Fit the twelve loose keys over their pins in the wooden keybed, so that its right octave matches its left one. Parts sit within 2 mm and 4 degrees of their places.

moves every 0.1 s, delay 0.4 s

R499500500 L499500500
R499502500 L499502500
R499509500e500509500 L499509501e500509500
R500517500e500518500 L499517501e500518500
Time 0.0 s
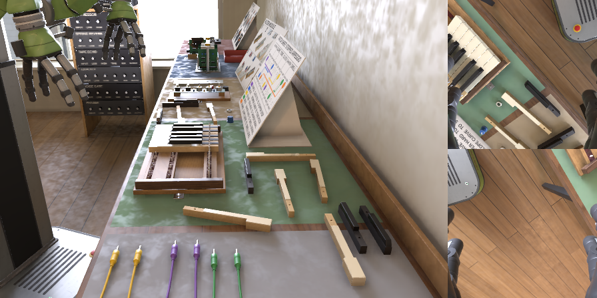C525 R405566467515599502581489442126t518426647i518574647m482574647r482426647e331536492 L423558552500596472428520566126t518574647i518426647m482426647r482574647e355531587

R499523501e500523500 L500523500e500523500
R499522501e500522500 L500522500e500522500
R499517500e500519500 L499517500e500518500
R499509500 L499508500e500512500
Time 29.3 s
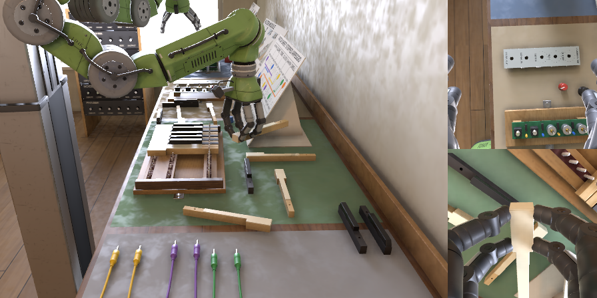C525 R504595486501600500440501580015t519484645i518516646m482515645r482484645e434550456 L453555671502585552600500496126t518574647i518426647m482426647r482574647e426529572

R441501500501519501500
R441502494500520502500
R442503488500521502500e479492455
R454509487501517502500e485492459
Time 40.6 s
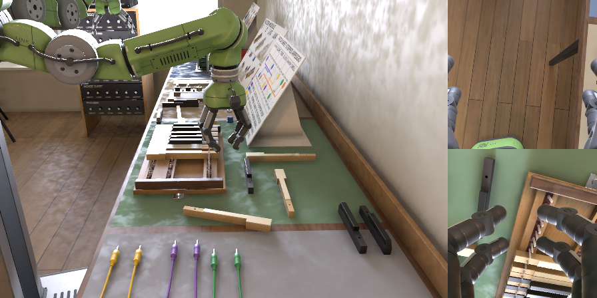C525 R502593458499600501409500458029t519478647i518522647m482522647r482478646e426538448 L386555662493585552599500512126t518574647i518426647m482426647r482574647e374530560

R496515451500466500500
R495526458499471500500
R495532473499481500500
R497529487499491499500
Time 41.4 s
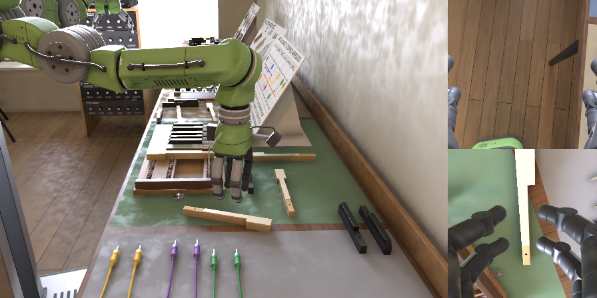C525 R504605424499600501470500405029t519478647i518522647m482522647r482478646e428537438 L386555661493585552599500512126t518574647i518426647m482426647r482574647e374530560

hold
hold
hold
R499499500
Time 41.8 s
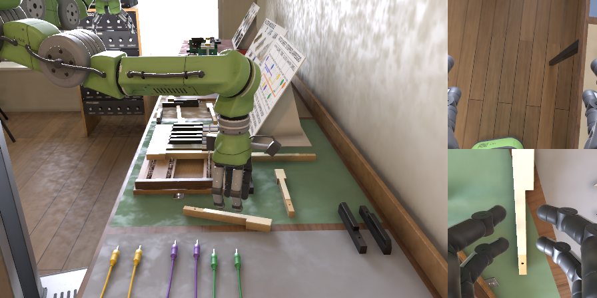C525 R504607424499600500471500404029t519478647i518522647m482522647r482478646e428538439 L386555662493585552599500512126t518574647i518426647m482426647r482574647e374530560

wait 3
R499509500
R500517500501499500500
R500521500
R500519500
R499514500
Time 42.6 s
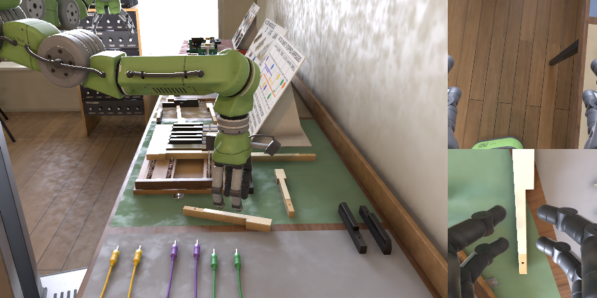C525 R504607424499600500471500404029t519478647i518522647m482522647r482478646e428538439 L386555662493585552599500512126t518574647i518426647m482426647r482574647e375530560

R499509500
hold
hold
R499500499
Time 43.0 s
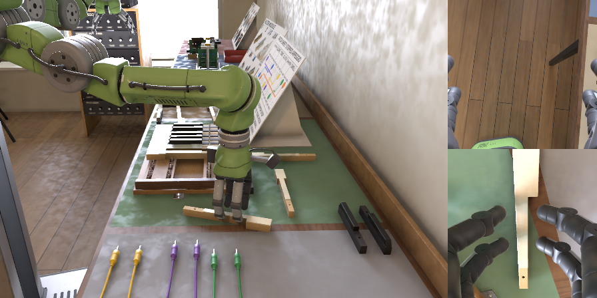C525 R505615424499600501472500404029t519478647i518522647m482522647r482478646e429541438 L386555662493585552599500512126t518574647i518426647m482426647r482574647e375530560

R499500499
hold
hold
Rt500505500i500494500m500495500r500504500
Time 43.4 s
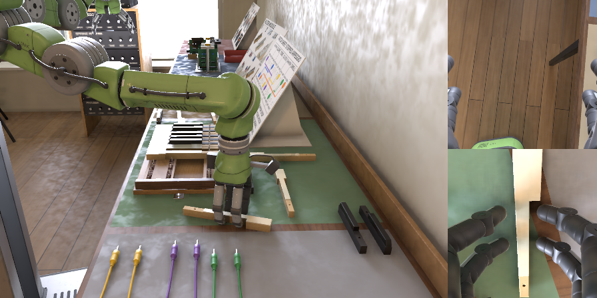C525 R504617424499600501472500404029t519478647i518522647m482522647r482478646e429542438 L386555662493585552599500512126t518574647i518426647m482426647r482574647e374530560

hold
Rt500505500i500494500m500495500r500504500
Rt500505500i500494500m500494500r500504500
Rt500505500i500494500m500494500r500504500
Rt500505500i500494500m500494500r500504500
Rt500505500i500494500m500494500r500504500
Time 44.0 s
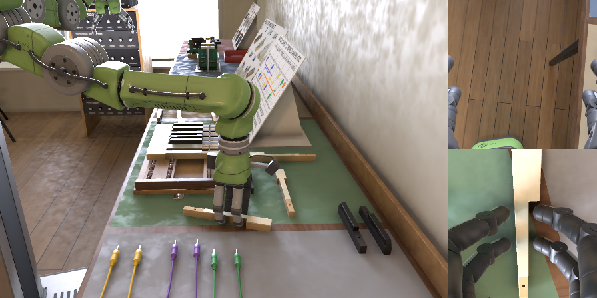C525 R504617424499600501472500404018t519483647i518517647m482518647r482481646e429542438 L386555662493585552599500512126t518574647i518426647m482426647r482574647e374530560

Rt500500499i500499499m500494499r500504500
R499497500t500500499m500499499r500505500
R499491500t500513494i500481491m500483492r500516493
R500482499t500525488i500465480m500468481r500531482
